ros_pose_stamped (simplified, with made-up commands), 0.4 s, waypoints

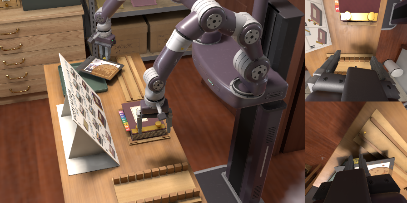R 446 -476 907, 0 0 -100, -71 71 0, 18. L 428 196 1012, -1 0 -100, -97 23 1, 94. Base. Camera 842 1343 2129, -26 -73 -63, -95 32 2
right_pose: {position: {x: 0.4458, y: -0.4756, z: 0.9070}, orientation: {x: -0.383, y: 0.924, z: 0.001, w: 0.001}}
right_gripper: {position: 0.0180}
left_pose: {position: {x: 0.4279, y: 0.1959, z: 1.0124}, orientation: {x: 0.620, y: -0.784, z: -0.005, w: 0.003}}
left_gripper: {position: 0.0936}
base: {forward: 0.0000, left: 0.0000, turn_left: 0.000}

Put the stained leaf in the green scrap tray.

right_pose: {position: {x: 0.4828, y: -0.4323, z: 0.9051}, orientation: {x: -0.173, y: 0.985, z: 0.003, w: 0.003}}
right_gripper: {position: 0.0000}
left_pose: {position: {x: 0.4278, y: 0.1958, z: 1.0124}, orientation: {x: 0.620, y: -0.784, z: -0.005, w: 0.003}}
base: {forward: 0.0002, left: 0.0001, turn_left: 0.000}
